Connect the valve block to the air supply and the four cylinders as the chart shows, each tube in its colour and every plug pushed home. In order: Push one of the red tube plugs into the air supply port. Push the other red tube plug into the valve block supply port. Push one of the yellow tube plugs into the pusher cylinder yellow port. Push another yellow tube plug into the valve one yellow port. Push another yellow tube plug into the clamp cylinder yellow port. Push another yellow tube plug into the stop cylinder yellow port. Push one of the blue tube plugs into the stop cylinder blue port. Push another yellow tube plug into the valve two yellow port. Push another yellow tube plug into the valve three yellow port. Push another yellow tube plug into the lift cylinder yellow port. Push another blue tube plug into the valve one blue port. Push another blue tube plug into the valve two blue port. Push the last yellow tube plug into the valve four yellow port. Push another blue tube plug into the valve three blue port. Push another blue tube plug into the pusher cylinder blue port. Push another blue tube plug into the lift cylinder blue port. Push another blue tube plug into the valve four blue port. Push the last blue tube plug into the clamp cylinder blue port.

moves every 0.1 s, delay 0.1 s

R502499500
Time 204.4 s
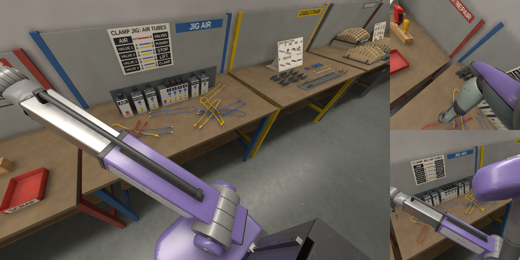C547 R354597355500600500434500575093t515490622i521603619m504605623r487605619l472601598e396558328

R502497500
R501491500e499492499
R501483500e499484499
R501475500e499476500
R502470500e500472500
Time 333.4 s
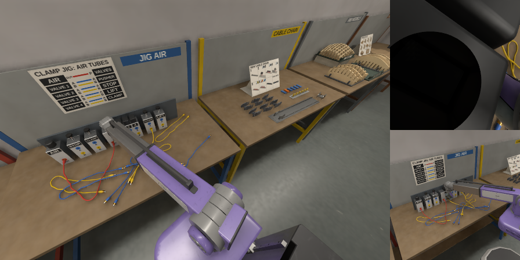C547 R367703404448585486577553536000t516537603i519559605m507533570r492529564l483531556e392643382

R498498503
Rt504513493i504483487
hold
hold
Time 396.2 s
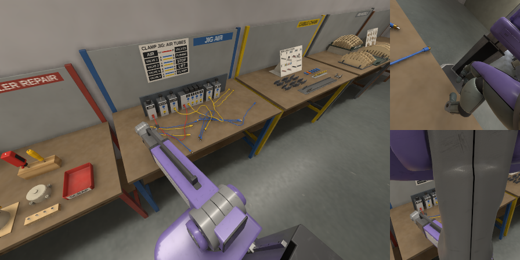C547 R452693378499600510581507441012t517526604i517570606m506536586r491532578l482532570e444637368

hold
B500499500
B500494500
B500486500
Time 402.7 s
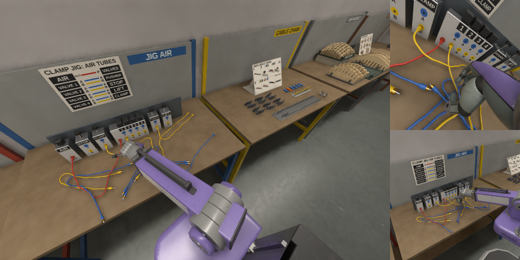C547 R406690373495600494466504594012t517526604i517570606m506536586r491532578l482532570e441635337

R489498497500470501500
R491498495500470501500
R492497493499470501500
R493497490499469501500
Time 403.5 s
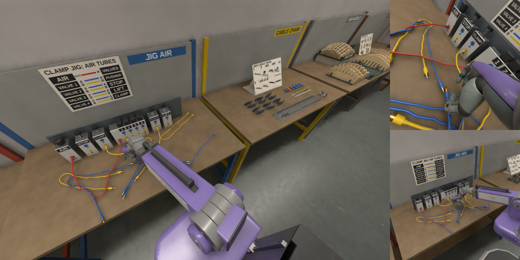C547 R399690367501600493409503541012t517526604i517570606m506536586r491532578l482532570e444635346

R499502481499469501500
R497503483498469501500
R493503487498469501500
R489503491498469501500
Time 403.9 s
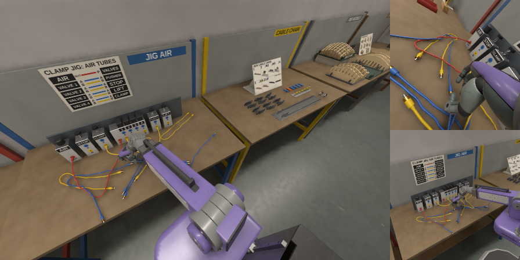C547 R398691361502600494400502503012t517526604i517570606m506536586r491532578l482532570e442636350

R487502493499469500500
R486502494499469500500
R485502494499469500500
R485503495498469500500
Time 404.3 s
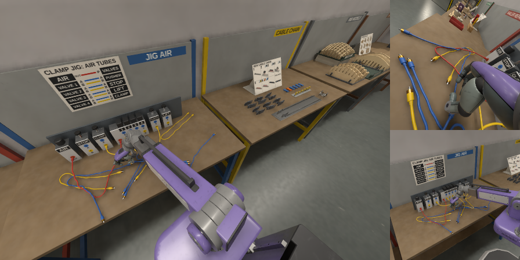C547 R393692358504600495407502463012t517526604i517570606m506536586r491532578l482532570e432637358

R485503494498470500500
R486502494499470500500
R486502494499470500500
R486502494499469500500
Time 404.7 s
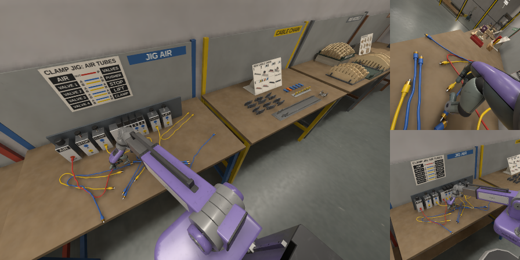C547 R387693356506600497428502430012t517526604i517570606m506536586r491532578l482532570e418639364

R486502494499469500500
R486502494499469500500
R487502494499470500500
R487503494499470500500
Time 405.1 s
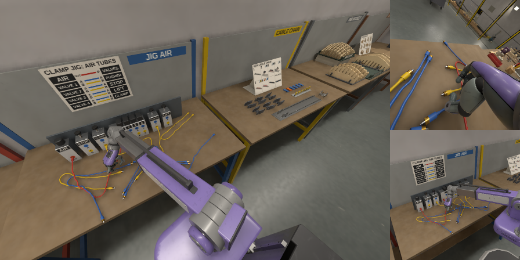C547 R382694354507600498462501408012t517526604i517570606m506536586r491532578l482532570e403641366

R487503494500470500500
R486503494500470500500
R486502494500470500500
R488502495499473500500
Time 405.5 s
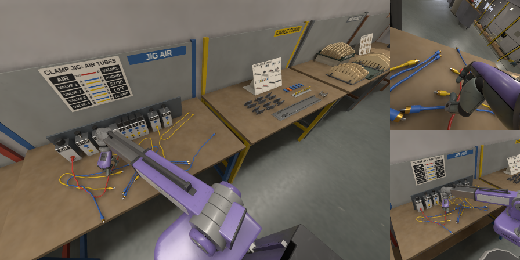C547 R376696352507600501500501400012t517526604i517570606m506536586r491532578l482532570e388642365

R490502496499477500500
R493501497500482500500
R495500498500487500500
R497499499500493500500
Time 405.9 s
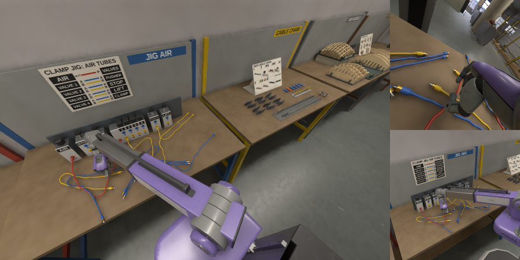C547 R372697350506600502529500404012t517526604i517570606m506536586r491532578l482532570e378643362

R499499500500497500500
hold
hold
hold
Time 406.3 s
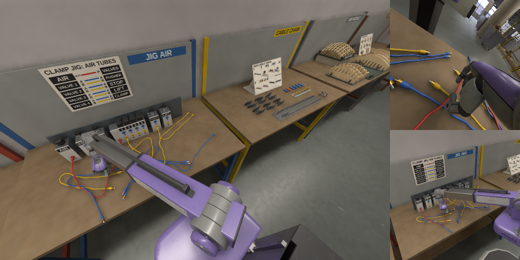C547 R371697350506600502533500406012t517526604i517570606m506536586r491532578l482532570e377643361

hold
R502499500
hold
hold
R502498500
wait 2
R502500500
R506504502503500501500
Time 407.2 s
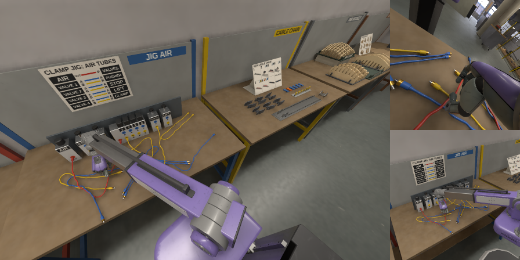C547 R372697350506600502533500405012t517526604i517570606m506536586r491532578l482532570e377643361

R512510503505501502500
R518515505507501502500
R520518506508501503500
R516518505507501502500
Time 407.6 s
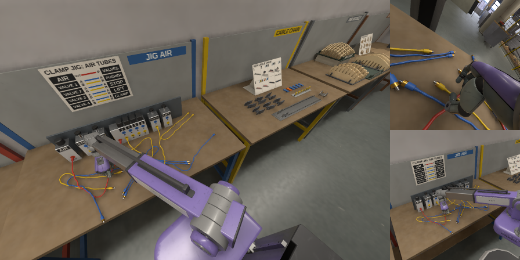C547 R376701352505600508532507405012t517526604i517570606m506536586r491532578l482532570e384646359

R512517503
R507514502502500501500
R504511501
R502506501
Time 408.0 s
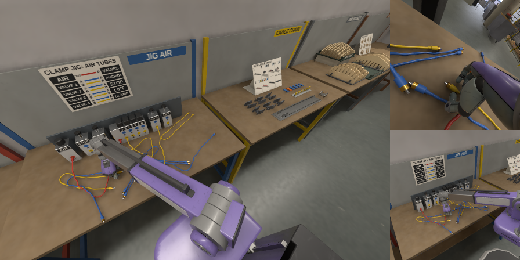C547 R379708353503599514531512406012t517526604i517570606m506536586r491532578l482532570e387650358

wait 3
R501500501500500500500
hold
hold
R502502501t500502500i500499501
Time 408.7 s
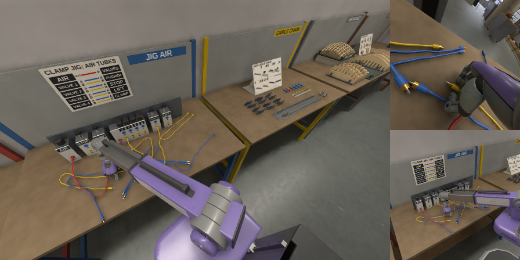C547 R379708353503599514531512406012t517526604i517569605m506536587r491532578l482532570e387650359

R502504501t500505500i500496500
hold
R501503501i500496501
Rt500502500i500497501
Rt500502500i500497501
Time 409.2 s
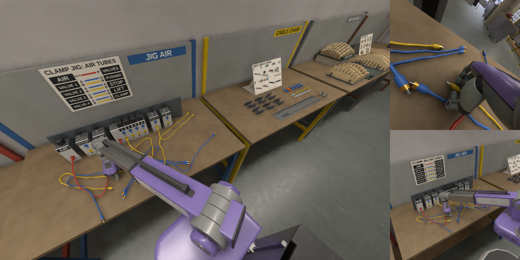C547 R380709353503599514531512406004t517531604i518564603m506536587r491532578l482532570e387651359

Rt500502500i500497501
Rt500503500i500497501
Rt500503500i500497501
Rt501501499i500501501
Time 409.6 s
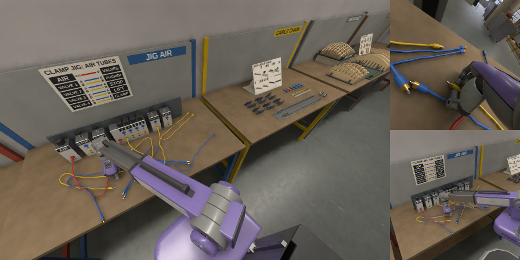C547 R380709353503599514531512406000t517533604i519560603m506536587r491532578l482532570e387651359

Rt501506497i501495498m500499498r500499497l500500499
Rt501513493i502489494m500498496r500499496l501499496
Rt502517490i503485491
Ri503485491m500498496r500499496l502499496
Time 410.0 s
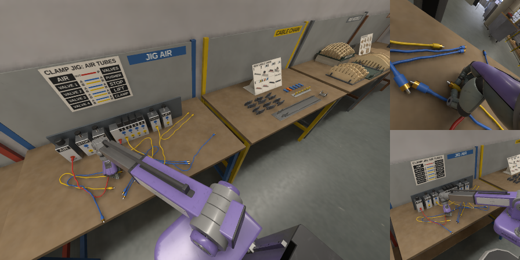C547 R380709353503599514531512406000t517535603i519558603m506535584r491531576l482532567e387651359

Rt502516491m500498496r500499496l502500496
Rt502516491m500498496r500499496l501500496
Rm500499496r500499496l501499496
Rt502516490m501499496r500499496l500499496
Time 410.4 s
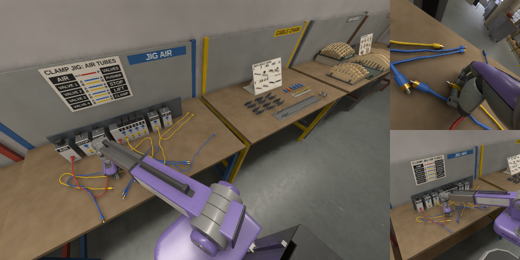C547 R380709353503599514531512406000t518536604i520558603m506533579r491530572l484531562e387651359

Ri503485490m501499496r500499496
R501495500m500499496r500499496l500500498
R502488500m500499496r500500496l500501498
R502479500500505500500t502516490m500500497r500500496
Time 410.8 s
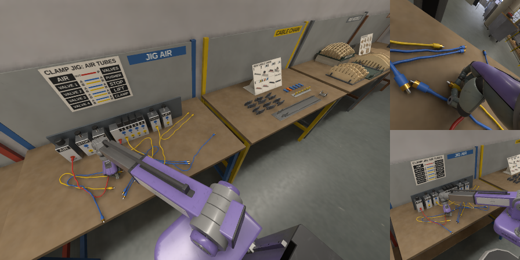C547 R380709353503599514531512406000t518536604i519558603m507532575r492529568l483530558e387650358

R503474501500511499500
R503477502501518499500m500501498r500500496
R503484502501524498500
R503490501501528498500
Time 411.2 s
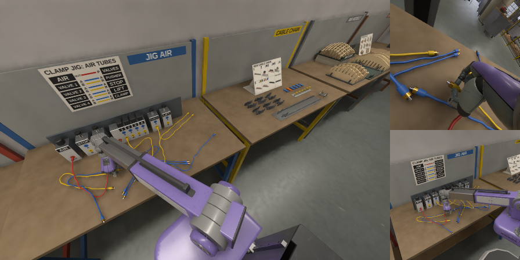C547 R380700354506599514516513402000t517536604i519558603m507532572r492529565l483531557e391643360

R503493502500530498500m500500498
R504494502500529499500
R503494502501529499500
R504494502501529499500
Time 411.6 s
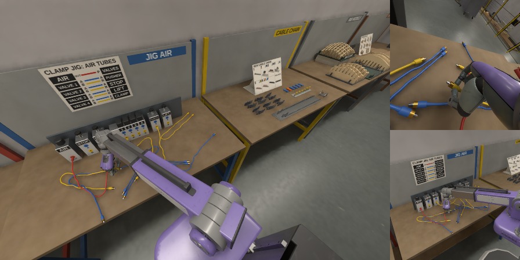C547 R381698354514598511479514403000t517536604i519558603m507532570r492529564l483531556e398641362

R503494502500529498500
R504494502499529498500
R503494502499529499500
R504494503500529499500
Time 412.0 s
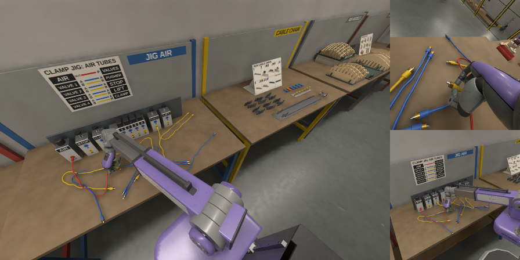C547 R382696355520598504445515418000t517536604i519558603m507532570r492529564l483531556e406640362

R504494503500529499500
R504494502499529498500
R504494502499529499500
R504494502499529499500
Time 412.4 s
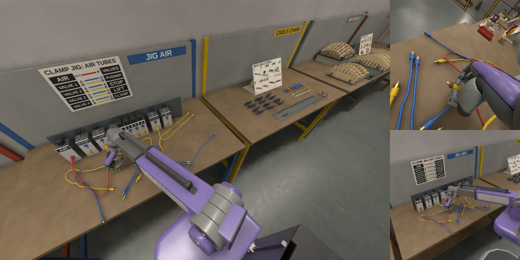C547 R383694355522597496419516444000t516536604i519558603m507532570r492529564l483531556e413638360

R504495502499529499500
R505495502499529499500
R505494501499528499500
R505494501499527499500
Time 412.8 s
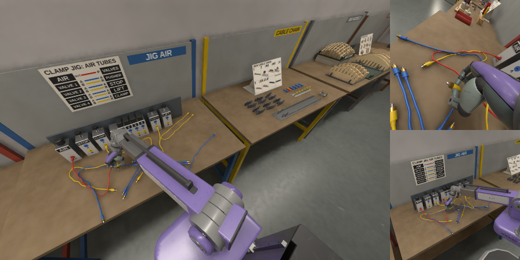C547 R384693356520597486404517477000t516536604i519558603m507532570r492529564l483531556e420636356

R504495501499525500500
R504496501499522500500
R503496500499517500500
R503497500500511500500
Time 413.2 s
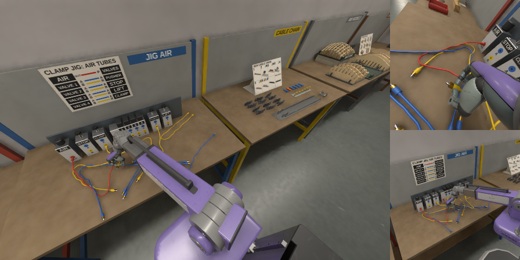C547 R385691356516596478402518508000t516536604i519558603m507532570r492529564l483531556e425635352

R502498500500505500500
hold
hold
hold
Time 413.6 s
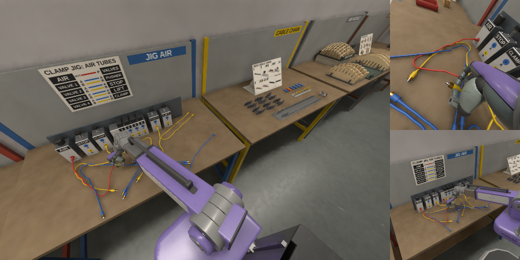C547 R385691356514596477403518514000t516536604i519558603m507532570r492529564l483531556e426635351

hold
Rt504517489i503485491
hold
hold
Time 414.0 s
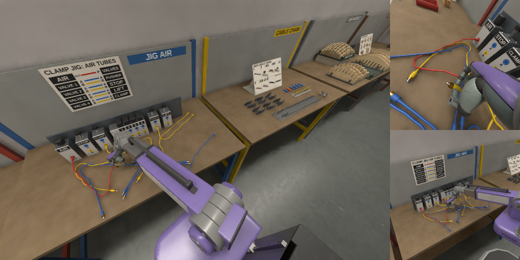C547 R385691356514596477403518514000t516536604i519558603m507532570r492529564l483531556e425635351

hold
B500501500
B502510500
B506524500
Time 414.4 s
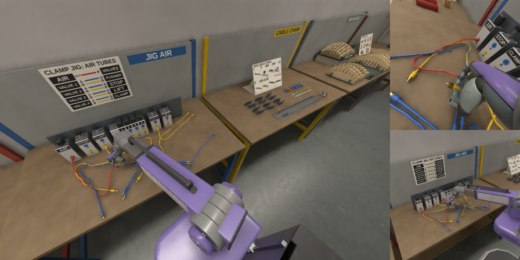C547 R385691356514596477403518514000t516536604i520558604m507532570r492529564l483531556e424635351

B509539500
B512550500
B513557500
B514559500
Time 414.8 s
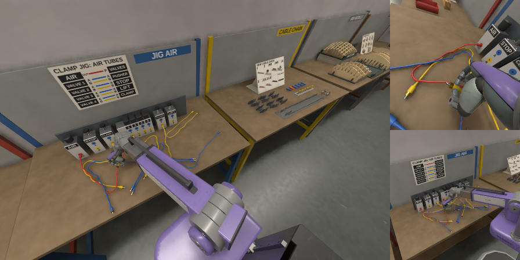C547 R380692352514596477402518513000t517536604i519558604m507532570r492529564l483531556e417636346

B513557500
B512550500
B509538500
B506523500
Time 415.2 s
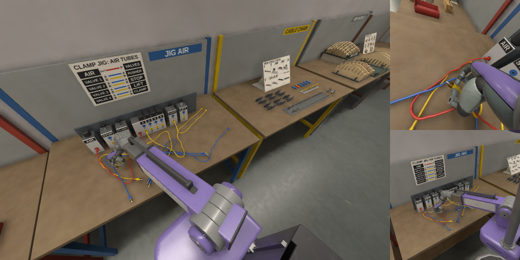C547 R382691355515596477402518513000t518536604i519558604m507532570r492529564l483531556e421634350

hold
hold
hold
hold
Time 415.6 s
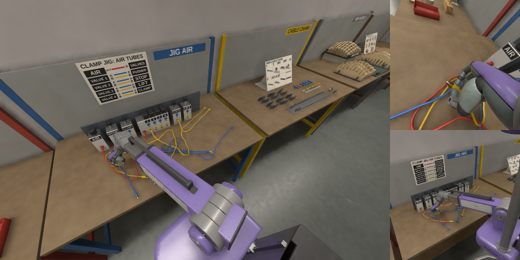C547 R384693354514596477403518514000t518536604i519558604m507532570r492529564l483531556e424637350

hold
R501499500
hold
hold
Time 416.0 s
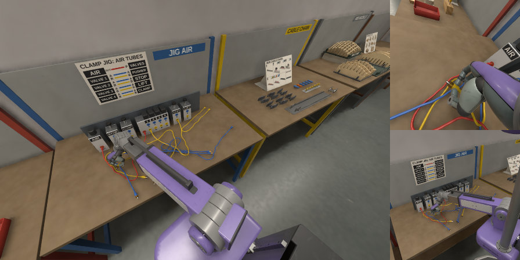C547 R383693354514596477403518514000t518536604i519558604m507532570r492529564l483531556e423637349

hold
hold
hold
R501499502500505500500
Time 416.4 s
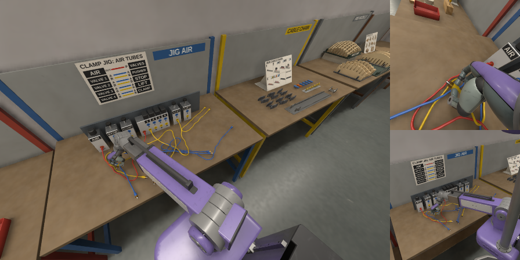C547 R383693354514596477403518514000t518536604i519558604m507532570r492529564l483531556e423637349

R501500503500511500500
R500500505500519499500
R500500505499524499500
R500499506499527499500
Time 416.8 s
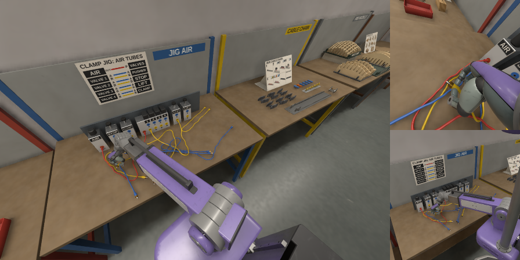C547 R383693355511596475406519529000t518536604i519558604m507532570r492529564l483531556e424637347

R500499507500528499500
R500499507500529499500
R500499507499530499500
R501499506499530499500
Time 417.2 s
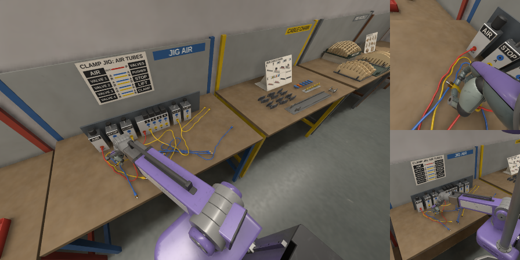C547 R382693357503596471423521561000t518536604i519558604m507532570r492529564l483531556e425637342

R500499506499530499500
R499499506499530499500
R499499506499530499500
R499499507499530499500
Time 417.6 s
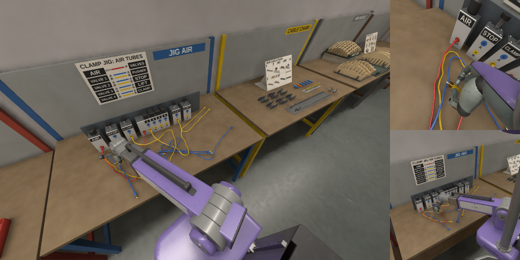C547 R381693360492595470452523585000t518536604i519558604m507532570r492529564l483531556e422636338

R499499506499530500500
R500499507499530500500
R500499506499530500500
R499500506499530500500
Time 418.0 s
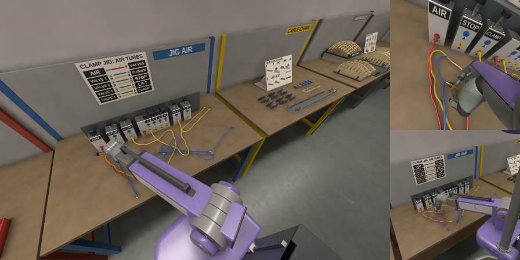C547 R381693362481595474488524596000t517536604i519558604m507532570r492529564l483531556e417636335

R498500507498530500500
R497501508498530500500
R497501509498530500500
R497503510499530500500
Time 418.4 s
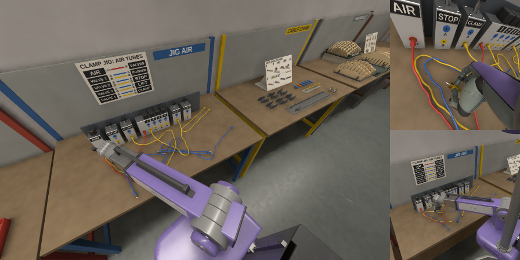C547 R379693365472594480525527593000t517536604i519558604m507532569r492529564l483531556e410636335

R496504512499529501500
R495505514499529501500
R492506517499529501500
R488509525499529500500
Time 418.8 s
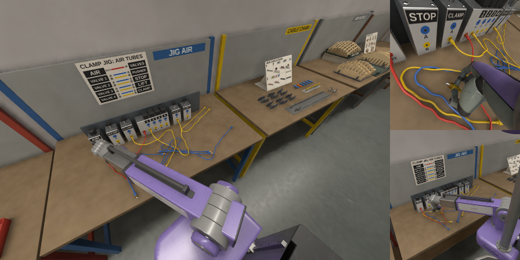C547 R377695370466593491558529577000t517536605i519557604m507532569r492529564l483531556e401638339

R483512533499527500500
R482514536500521500500
R483513532500515500500
R488509524500510501500
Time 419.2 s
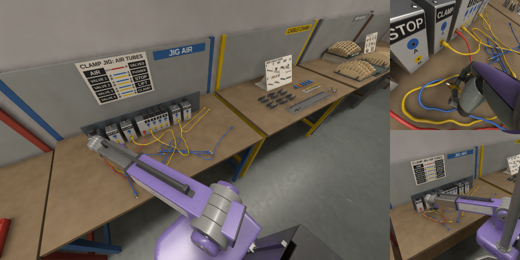C547 R370700382464593502579529554000t517536605i519557604m507532569r492529564l483531556e388643352

R492505516500506501500
R497502509
R500500504501501500500
hold
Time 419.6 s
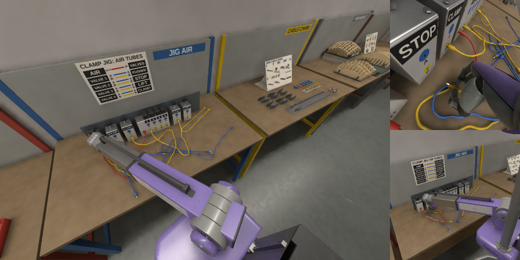C547 R367703388464593504582530548000t517536605i520557604m507532569r492529564l483531556e385644356

hold
R501499499
hold
hold
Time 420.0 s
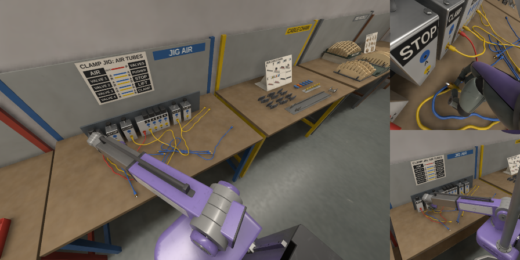C547 R367703388464593505583529548000t517536605i520557604m507532569r492529564l483531556e385644356

R501499499
Rt504517487
hold
R501499500
hold
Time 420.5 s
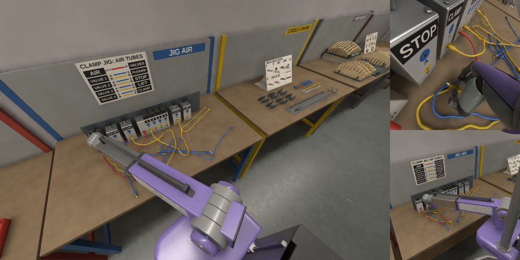C547 R367703387464593505583529548000t518536605i520557604m507532569r492529564l483531556e385644355

hold
R498496509496501498500
R495494517492501496500
R492493524491501495500
